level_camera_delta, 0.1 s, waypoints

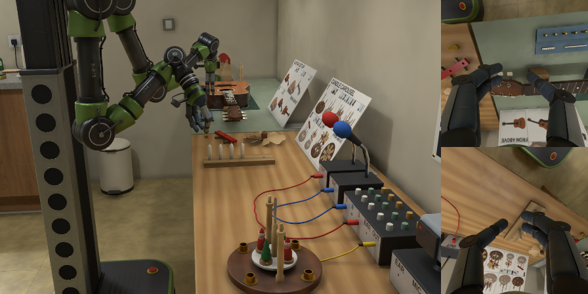R -69 403 1431, 17 98 13, -62 0 78, 21, tips 0 -19 145, 12 19 146, -12 19 146. L -51 403 2079, 0 100 0, 11 0 99, 40, tips 0 29 146, 12 -28 147, -12 -28 147. Base. Camera 576, -1 31 95, 100 2 0

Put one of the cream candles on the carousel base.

R512504569503482498499t500500500i500499500m500500500 L500499499499500500501t500501500i500500501m500500501 B500500500
